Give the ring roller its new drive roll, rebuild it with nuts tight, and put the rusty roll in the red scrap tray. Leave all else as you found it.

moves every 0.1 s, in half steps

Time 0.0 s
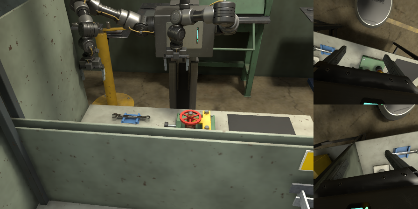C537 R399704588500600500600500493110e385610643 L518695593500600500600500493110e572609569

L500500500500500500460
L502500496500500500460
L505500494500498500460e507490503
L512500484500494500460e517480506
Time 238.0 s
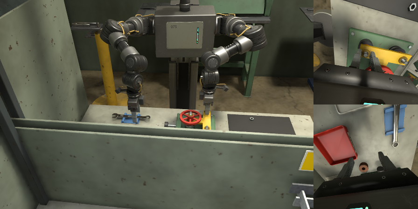C537 R464718517500600500513500599072e439627571 L556727534500600500487500401026e608635556

L500508500
L502504501
hold
hold
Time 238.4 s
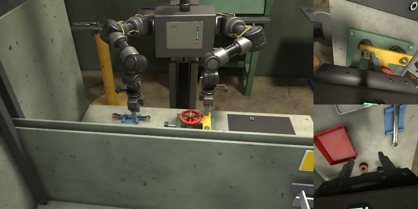C537 R464718517500600500513500599072e439627571 L555728534500600500487500401026e608636556

L499502502501500498515
hold
hold
hold
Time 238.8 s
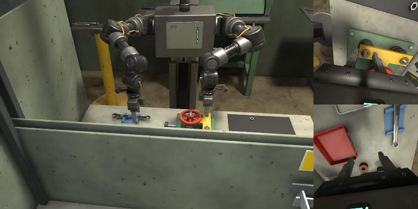C537 R464718517500600500513500599072e439627571 L555728534501600500487500401041e607636555

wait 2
L502500501
L502494501
L502482501
L500466500
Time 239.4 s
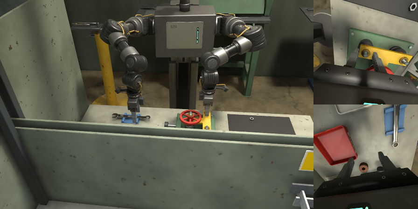C537 R464718517500600500513500599072e439627571 L556727534501600500487500401041e607635556

L511454494500498500492
L535444487500494500500e526454514
L567452478500490500500e547446522
L595474471500488500500e567464522
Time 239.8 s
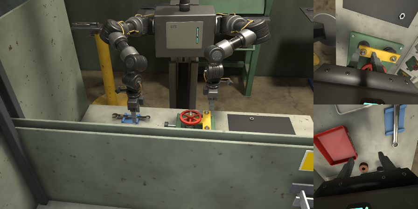C537 R464718517500600500513500599072e439627571 L562717532501600500490500400033e613626558

L616494463502488501500e578490521
L619506458502488501500e576508517
L620518456500488500500
L613534460498486499500
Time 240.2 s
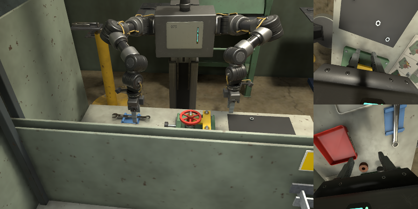C537 R464718517500600500513500599072e439627571 L586718523500600501499501400033e628626562

L599558467498486499500
L576582474500488500500
L550594482500490500500
L527592490498490499500
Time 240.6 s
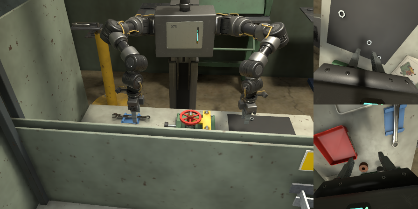C537 R464718517500600500513500599072e439627571 L603733518500600501508501400033e636638562

L511576496498490499500
L505554498
L503528497
L503512499
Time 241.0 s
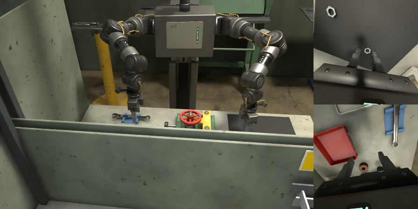C537 R464718517500600500513500599072e439627571 L605745517500600500512500401033e636646561

L500502500
hold
L500498500500498500500
hold
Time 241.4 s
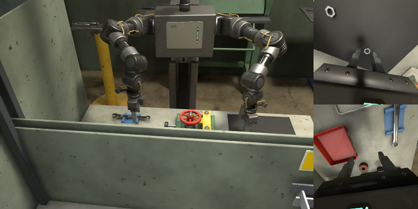C537 R464718517500600500513500599072e439627571 L605745517500600500513500401033e636646561

L500500500
hold
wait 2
L500508496
L499518493
